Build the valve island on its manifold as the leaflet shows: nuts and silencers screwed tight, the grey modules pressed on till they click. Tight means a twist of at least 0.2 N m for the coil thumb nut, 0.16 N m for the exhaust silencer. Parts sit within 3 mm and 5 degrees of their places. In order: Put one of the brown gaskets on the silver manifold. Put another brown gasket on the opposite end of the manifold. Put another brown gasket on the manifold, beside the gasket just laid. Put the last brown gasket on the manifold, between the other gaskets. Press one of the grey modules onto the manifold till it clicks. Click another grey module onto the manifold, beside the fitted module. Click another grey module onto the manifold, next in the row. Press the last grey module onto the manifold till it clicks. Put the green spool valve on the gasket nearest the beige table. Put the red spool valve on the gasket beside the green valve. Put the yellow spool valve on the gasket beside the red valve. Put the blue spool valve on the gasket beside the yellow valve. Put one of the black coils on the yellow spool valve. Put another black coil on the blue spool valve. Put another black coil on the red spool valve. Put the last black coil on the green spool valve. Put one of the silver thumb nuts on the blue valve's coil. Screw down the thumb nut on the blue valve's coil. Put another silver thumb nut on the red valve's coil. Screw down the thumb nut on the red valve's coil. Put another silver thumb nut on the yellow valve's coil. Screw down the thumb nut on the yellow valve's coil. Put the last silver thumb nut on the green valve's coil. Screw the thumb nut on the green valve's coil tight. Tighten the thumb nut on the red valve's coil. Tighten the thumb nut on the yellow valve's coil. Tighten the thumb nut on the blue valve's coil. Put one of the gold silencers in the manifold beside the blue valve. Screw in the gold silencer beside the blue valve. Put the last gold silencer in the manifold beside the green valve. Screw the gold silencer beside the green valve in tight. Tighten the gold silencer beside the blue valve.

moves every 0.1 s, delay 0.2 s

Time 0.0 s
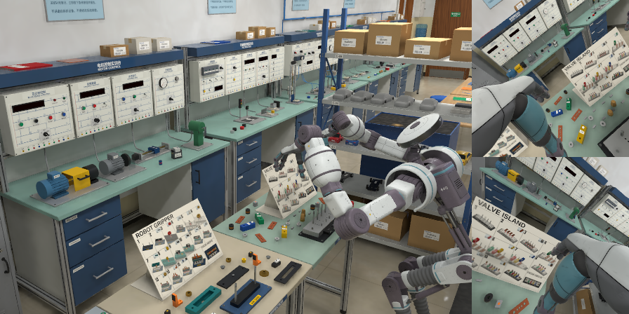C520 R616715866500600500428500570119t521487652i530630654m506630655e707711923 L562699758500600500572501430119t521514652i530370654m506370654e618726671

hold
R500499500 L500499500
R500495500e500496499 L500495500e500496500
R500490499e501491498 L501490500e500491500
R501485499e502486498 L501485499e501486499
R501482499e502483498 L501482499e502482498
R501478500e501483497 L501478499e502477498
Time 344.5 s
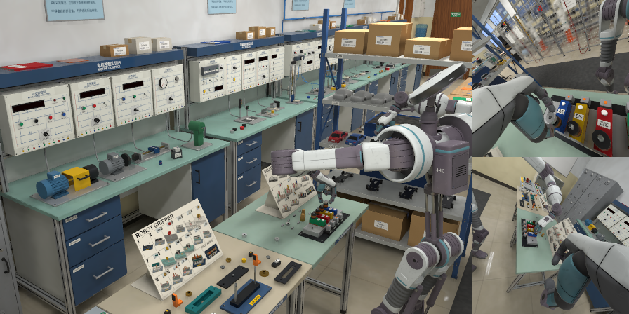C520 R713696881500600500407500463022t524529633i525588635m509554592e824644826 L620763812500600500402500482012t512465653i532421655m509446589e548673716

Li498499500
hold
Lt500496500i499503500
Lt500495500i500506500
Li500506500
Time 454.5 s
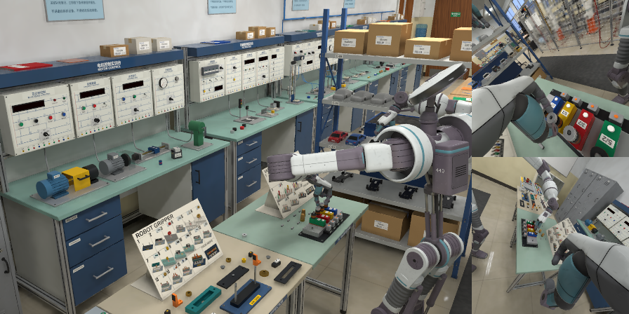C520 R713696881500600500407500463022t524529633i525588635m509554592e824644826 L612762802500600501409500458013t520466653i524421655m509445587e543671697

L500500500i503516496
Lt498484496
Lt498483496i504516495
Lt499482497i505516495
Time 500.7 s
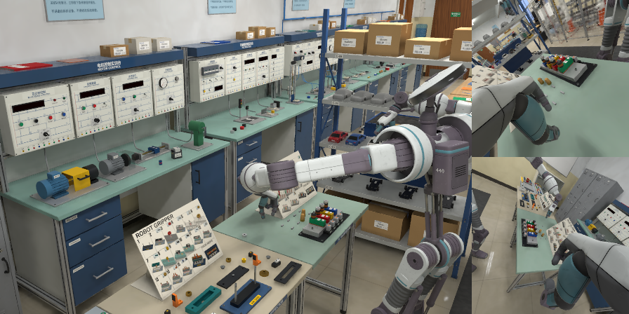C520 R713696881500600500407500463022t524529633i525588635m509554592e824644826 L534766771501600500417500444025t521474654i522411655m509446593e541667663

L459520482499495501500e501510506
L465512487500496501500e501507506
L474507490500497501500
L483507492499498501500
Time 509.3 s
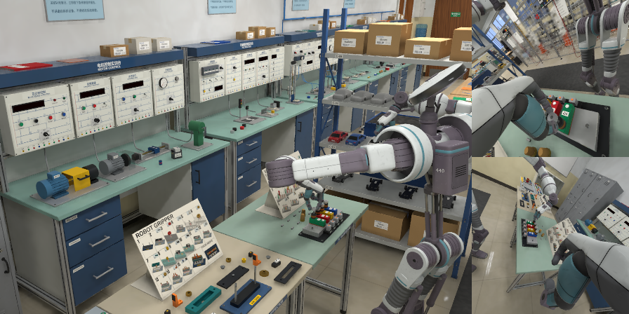C520 R713696881500600500407500463022t524529633i525588635m509554592e824644826 L597758780502600502402503482008t522462653i524423655m509444579e541670677

hold
L500502500
L500502500
L500503500
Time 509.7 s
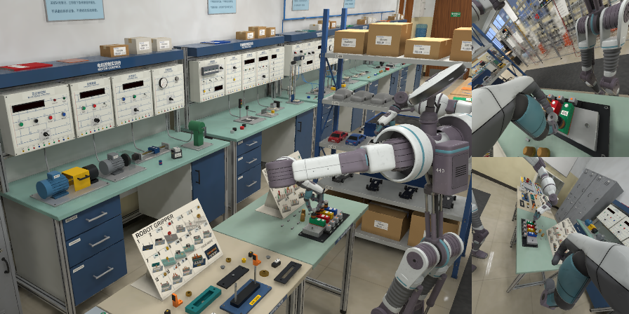C520 R713696881500600500407500463022t524529633i525588635m509554592e824644826 L597759780502600502402503482008t522462653i524423655m509444579e541670677

L500503500
L500503500
L500503500
L500503500
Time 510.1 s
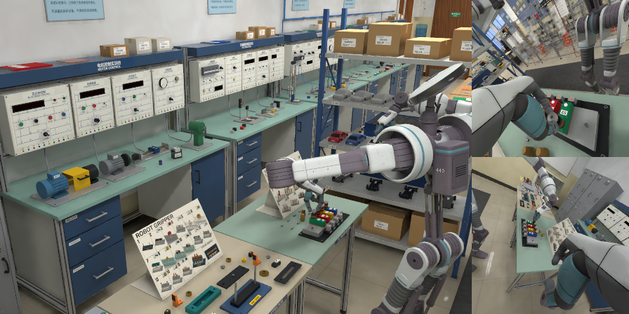C520 R713696881500600500407500463022t524529633i525588635m509554592e824644826 L597760780502600502402503482008t522462653i524423655m509444579e541671677

L500502501
L500500500
hold
hold
hold
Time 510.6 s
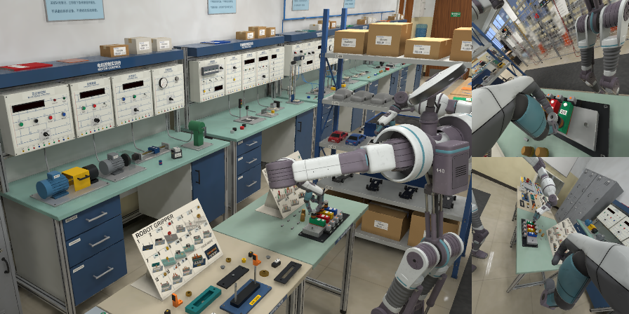C520 R713696881500600500407500463022t524529633i525588635m509554592e824644826 L597761780502600502402502482008t522462653i524423655m509444579e541671677

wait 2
L500500501t501490497i501510497
Lt500499500i500501500
Lt500501500i500499500
hold
Lt500501500i500499500
hold
Lt500504500i499496500
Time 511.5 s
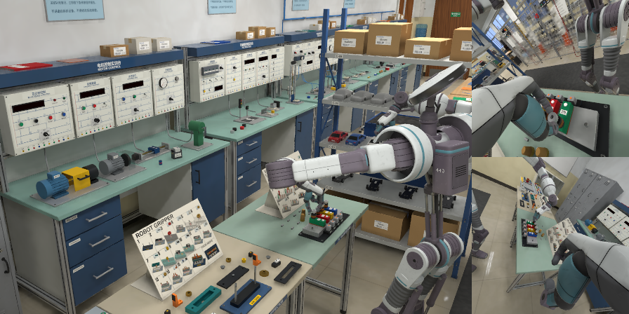C520 R713696881500600500407500463022t524529633i525588635m509554592e824644826 L597760780502600502402503482012t522465653i524420655m509444579e541671677

Lt500506500i499494500m500501506
Lt499504500i499496500m500500507
Lm500500507
Lm500501507
Lt500499500m500501506
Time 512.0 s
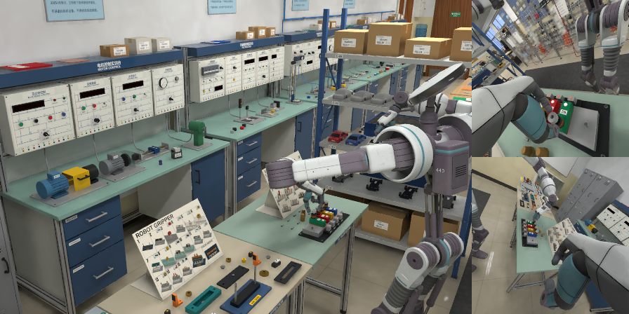C520 R713696881500600500407500463022t524529633i525588635m509554592e824644826 L597760781502600502402503482019t522469654i523415655m509445585e541671677

L500501500
L501503500499500501500m500500503
L501504499499500502500
hold
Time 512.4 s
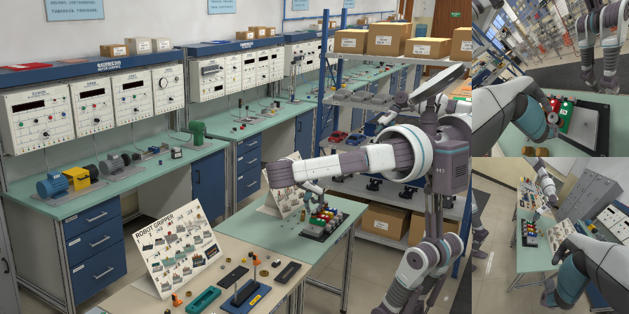C520 R713696881500600500407500463022t524529633i525588635m509554592e824644826 L597761780502600502402502482018t522469653i523415655m509446591e541671677

L500500500
hold
hold
Lt500496500i500504500
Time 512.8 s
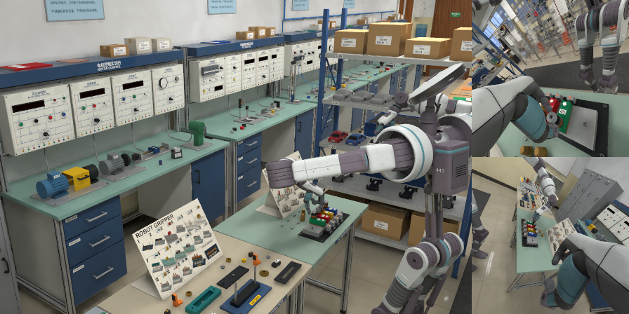C520 R713696881500600500407500463022t524529633i525588635m509554592e824644826 L597761780501600501402501482017t522469653i523415655m509446593e541671678

Lt500494500i501506500
Li501506500
Lt500498500i501506500
Lt499500500i500506500
Lt500496499i500503499
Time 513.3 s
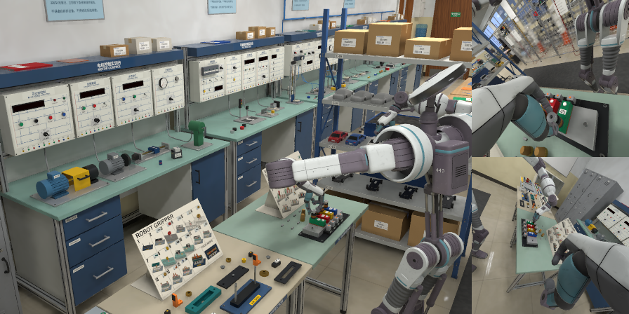C520 R713696881500600500407500463022t524529633i525588635m509554592e824644826 L597762780501600501402501482011t522465654i524420655m509446593e541671678

Lt501491498i501507498m500500497
Lt501486496i502511496m500501496
Lt501485496i502512496
Lt501485496i502513496m500500496
Lm500500496
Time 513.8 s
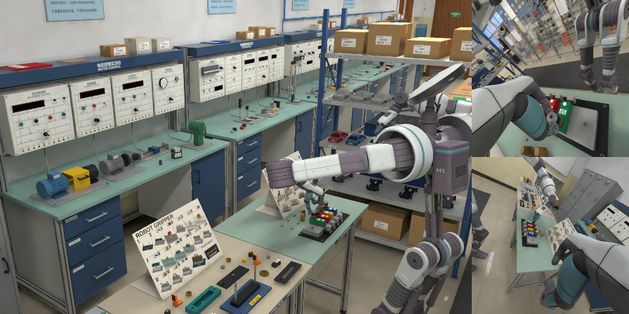C520 R713696881500600500407500463022t524529633i525588635m509554592e824644826 L597762780501600501402501482009t522463653i524423655m509446590e541671678

Lm500500496
Lm500500496
hold
Lm500500496
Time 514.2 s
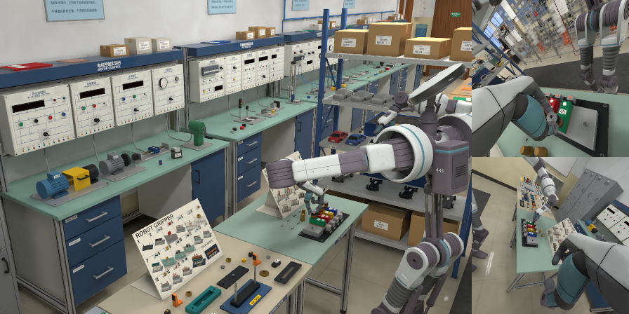C520 R713696881500600500407500463022t524529633i525588635m509554592e824644826 L597762780501600501402501482008t522463653i524423655m509446585e541671678

hold
hold
Lm500499498
hold
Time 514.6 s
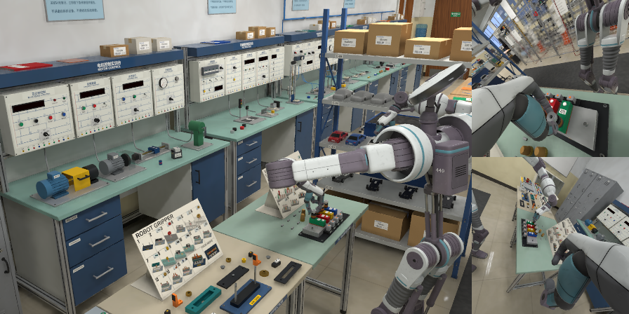C520 R713696881500600500407500463022t524529633i525588635m509554592e824644826 L597762780501600501402501482008t522463653i524423655m509446581e541671678

hold
Lm500499499
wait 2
Lt501492498i501508498m500501502
Lt500503500i500497500m500501503
Lt500505500i501495500m500501504
Lm500500503
Li500498500m500500503
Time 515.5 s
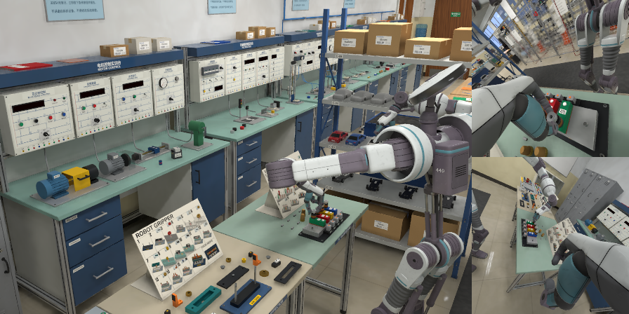C520 R713696881500600500407500463022t524529633i525588635m509554592e824644826 L597762780501600501402501482010t522464653i524422655m509446580e541671678

hold
Lt500499500i500501500m500500502
Lt500494499i500506499
Lt501487498i501513498m500500502
Lt502483497i502516497
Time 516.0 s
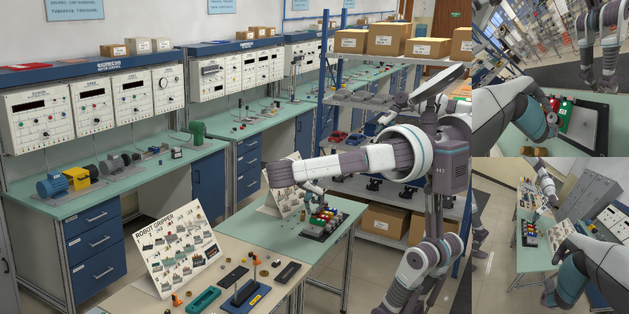C520 R713696881500600500407500463022t524529633i525588635m509554592e824644826 L597762780501600501402501482015t521468653i524418655m509446584e541671678

Lt498484497i502516496
Li503515495
Lt497484496
Lt498483496i505516495
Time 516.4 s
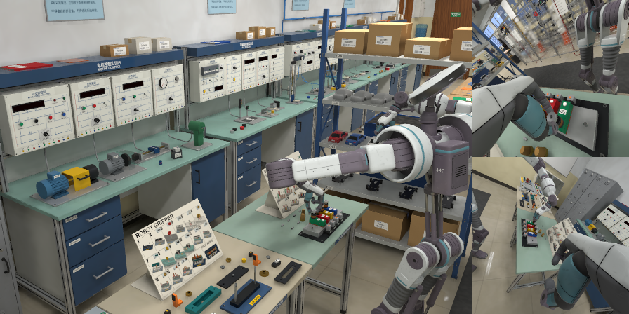C520 R713696881500600500407500463022t524529633i525588635m509554592e824644826 L597761780501600501402501482008t521463653i524423655m509446586e541671678

Lt498482496m500500501
Lt499481496i504517495
Lt500481497i502518495
Lt501481497i501518495
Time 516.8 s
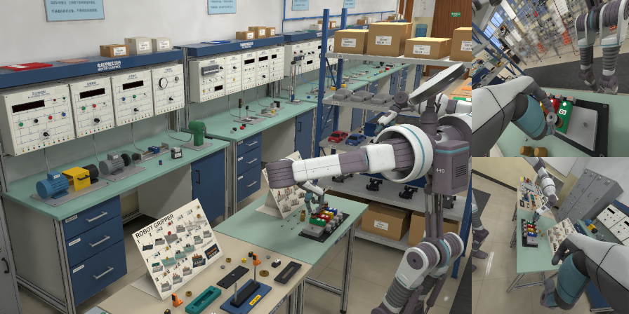C520 R713696881500600500407500463022t524529633i525588635m509554592e824644826 L598761780501600501402501482006t515461653i530424655m509446587e541671678

Li499518495
Lt496497500i503503500
Lt495501500i504500499
Lt496502500i504499499
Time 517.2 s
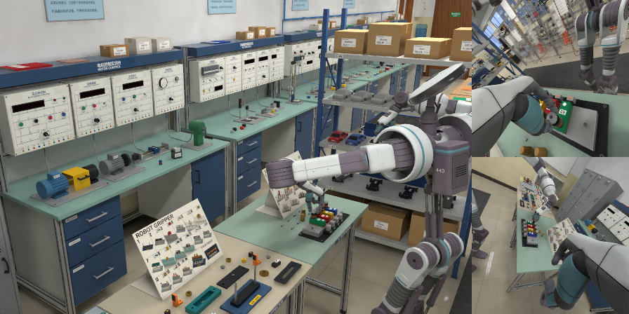C520 R713696881500600500407500463022t524529633i525588635m509554592e824644826 L598761780501600501402501482000t508456653i538429655m509446587e541671678

Lt500505500i500496499
Lt507509500i493493500
Lt514510500i487491500
Lt515507500i486494500
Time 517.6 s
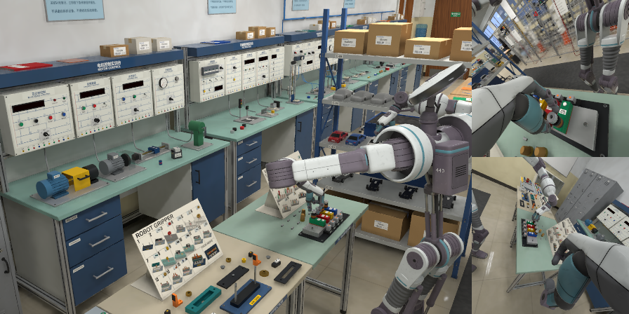C520 R713696881500600500407500463022t524529633i525588635m509554592e824644826 L597762780501600501402501482001t504458653i541427654m509446587e541671678

Lt510501500i490500500
Lt505491498i496509498
Lt503484497i500516497
Lt499483496i502516496
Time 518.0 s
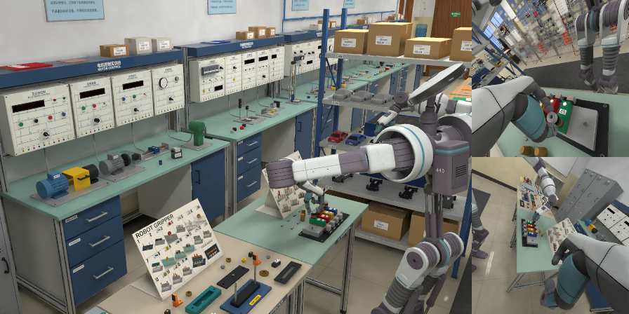C520 R713696881500600500407500463022t524529633i525588635m509554592e824644826 L597761780501600501402501482014t520466653i525419655m509446587e541671678

hold
Lt499484496i504515495
Lt499484496i505516495
Lt499483496i505516495
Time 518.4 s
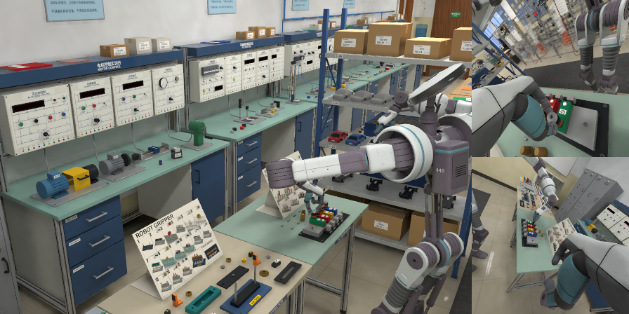C520 R713696881500600500407500463022t524529633i525588635m509554592e824644826 L597761780501600501402501482008t519463653i524423655m509446587e541671678

Lt499482497i504517496
Lt500481497i503517495
Lt501481497i501518495
Lt503482498
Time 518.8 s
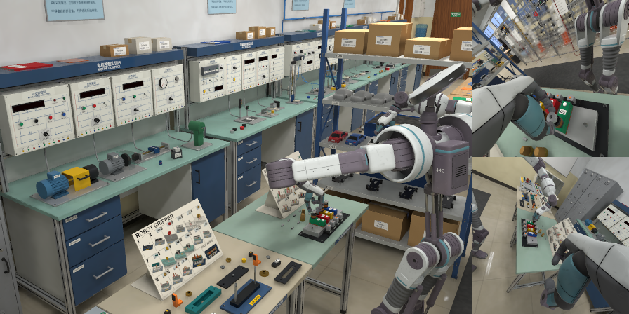C520 R713696881500600500407500463022t524529633i525588635m509554592e824644826 L598762780501600501402501482005t513461653i531425655m509446587e541671678

Lt497497500i503504500
Lt496500500i504501500
Lt495502500i505499500
Lt498503500i501498499
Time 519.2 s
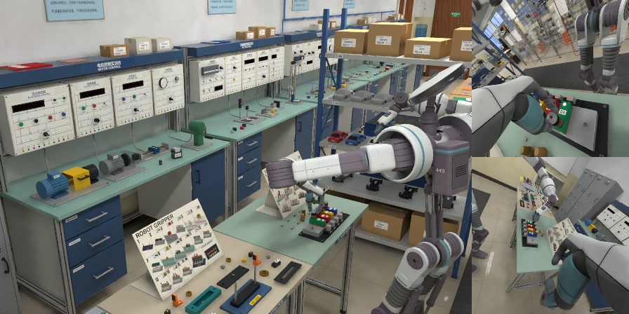C520 R713695881500600500407500463022t524529633i525588635m509554592e824644826 L598761780501600501402501482000t507456653i537428655m509446587e541671678

Lt504507500i495494500
Lt512509500i489491500
Lt515508500i485492500
Lt513504499i489497499
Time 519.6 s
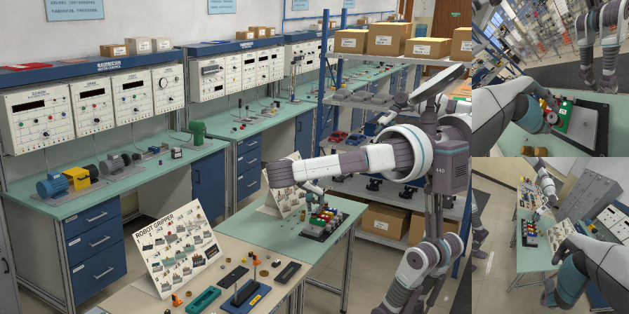C520 R713696881500600500407500463022t524529633i525588635m509554592e824644826 L597762780501600501402501482003t505459653i540426655m509446587e541671678

Lt507495499i494506499
Lt504487497i499514497
Lt502483497i501516497
Lt499484497i502516496
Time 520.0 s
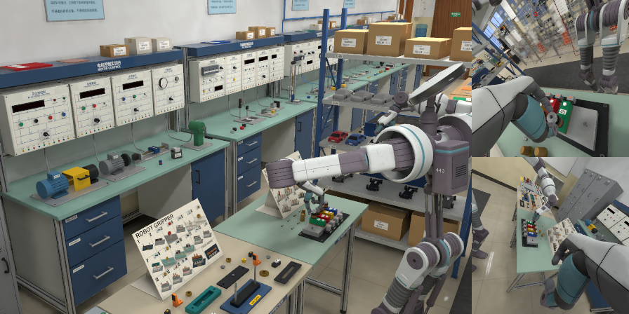C520 R713696881500600500407500463022t524529633i525588635m509554592e824644826 L597761780501600501402501482012t521465653i525421654m509446587e541671678

Lt498484496i503515495
Lt498484496i504516495
L500501500t498483496i505516495
Lt499482496i505516495
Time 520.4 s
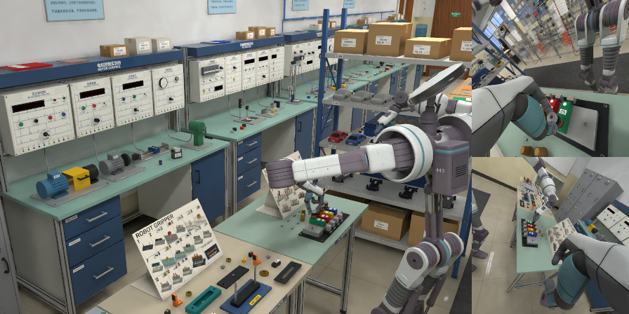C520 R713696881500600500407500463022t524529633i525588635m509554592e824644826 L597761780501600501402501482008t519463653i524423655m509446587e541671678

Lt500482497i504517495
Lt502482497i503518495
Lt504483498i501518495
Lt505484498
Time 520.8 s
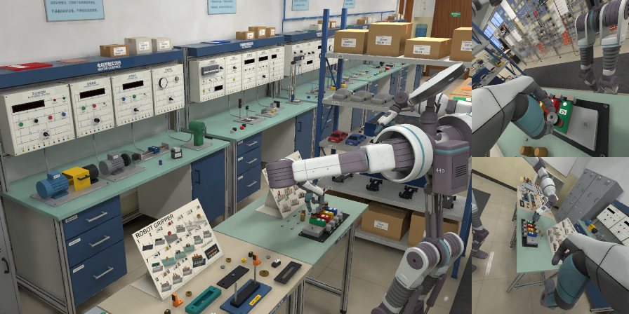C520 R713696881500600500407500463022t524529633i525588635m509554592e824644826 L598762780501600501402501482002t511458653i532425655m509446587e541672678

Lt498501501i503502500
Lt496504501i504499500
Lt497505501i503498500
Lt501506500i498495499
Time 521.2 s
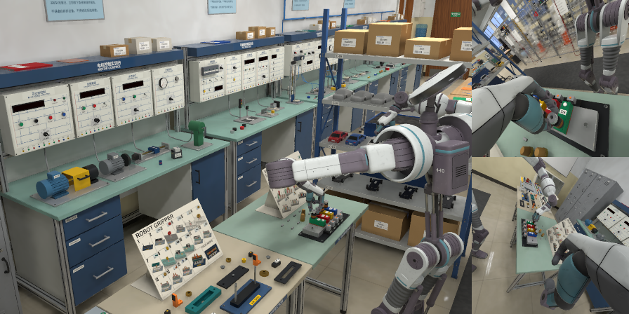C520 R713696881500600500407500463022t524529633i525588635m509554592e824644826 L598761780501600501402501482000t506453653i538429655m509446587e541671678

Lt509509500i492492500
L500500500t515509500i486492500
Lt515507500i487494500
Lt510499499i492502499
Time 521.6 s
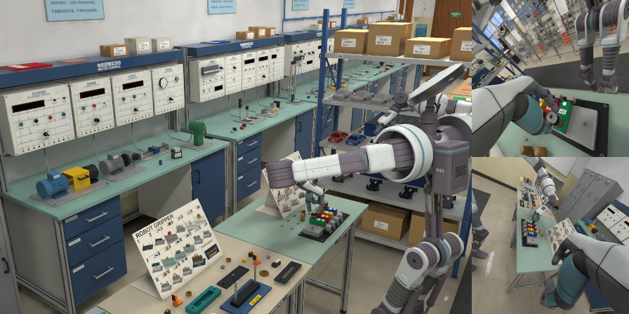C520 R713696881500600500407500463022t524529633i525588635m509554592e824644826 L597762780501600501402501482005t507461654i537424655m509446587e541672678

Lt505490498i498511498
Lt502484497i500516497
Lt499484496i502516496
Lt498485496
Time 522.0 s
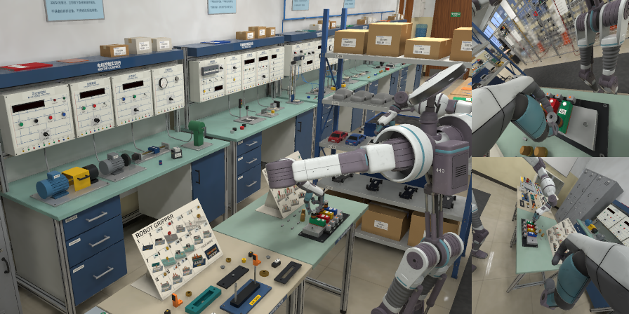C520 R713696881500600500407500463022t524529633i525588635m509554592e824644826 L597762780501600501402501482010t522464653i525422654m509446587e541672678

Lt498484496i504516495
Lt498483496i504516495
Lt498482496i504517495
Lt499482497i504517495
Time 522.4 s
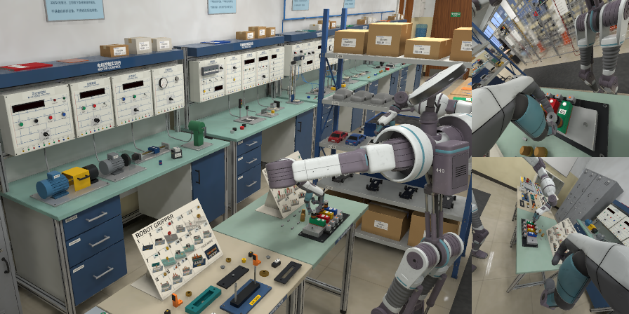C520 R713696881500600500407500463022t524529633i525588635m509554592e824644826 L597762780501600501402501482008t519463653i526423655m509446587e541672678

Lt500482497i503518495
Lt502482497i501518495
Lt504483498i499518495
Lt498498501i503504500
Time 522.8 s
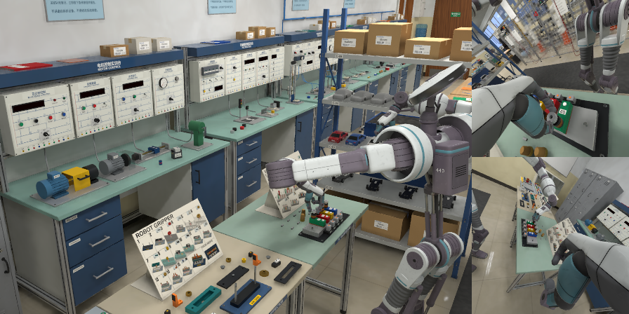C520 R713696881500600500407500463022t524529633i525588635m509554592e824644826 L598762780501600501402501482002t510458653i534426655m509446587e541672678

Lt496502501i504501500
Lt496503500i504499499
Lt499505500i500497499
Lt506508500i494493500
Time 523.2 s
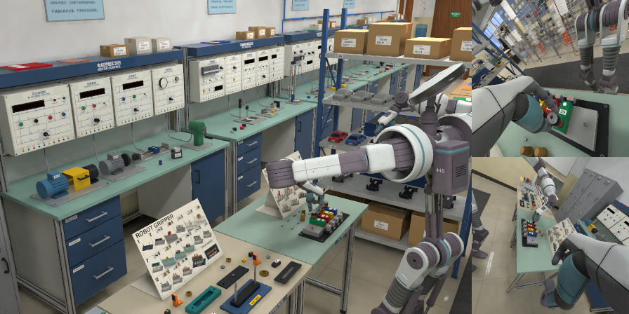C520 R713696881500600500407500463022t524529633i525588635m509554592e824644826 L598761780501600501402501482000t505455653i539429656m509446587e541671678

Lt513510500i488491500
Lt516508500i486493500
Lt512502499i490499499
Lt506493498i495507498
